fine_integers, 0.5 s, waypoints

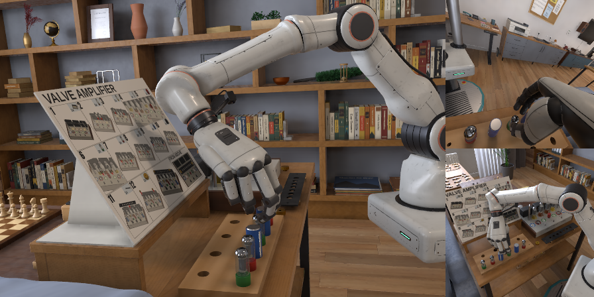R 549 183 877, -19 -12 -97, -52 85 0, 30, tips 21 41 177, 34 92 178, 9 92 178, -14 57 93, -30 55 85. Base. Camera 700 1028 1178, -10 -98 -20, -99 12 -6
54934,18270,87666,7906,-28091,963,2995,2125,4089,17669,3352,9214,17798,889,9215,17768,-1374,5710,9345,-3019,5540,8468,0,0,0

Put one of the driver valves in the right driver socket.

54885,18164,85575,7909,-28296,857,2950,2116,4114,17684,3355,9227,17735,891,9218,17770,-1380,5715,9314,-2950,5545,8487,-1,1,1
